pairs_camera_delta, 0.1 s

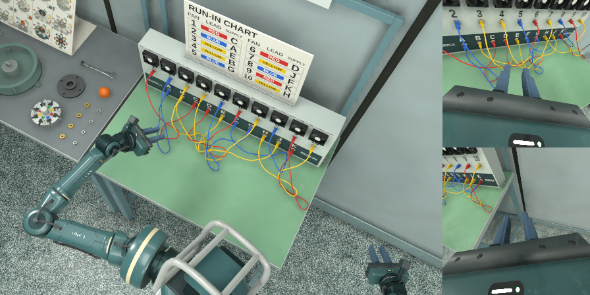R 495 327 1401, -2 -54 84, 100 3 4, 24. L -219 -49 1539, 66 -21 72, 58 75 -32, 24. Base. Camera 1593, 4 -43 -90

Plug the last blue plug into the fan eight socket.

done
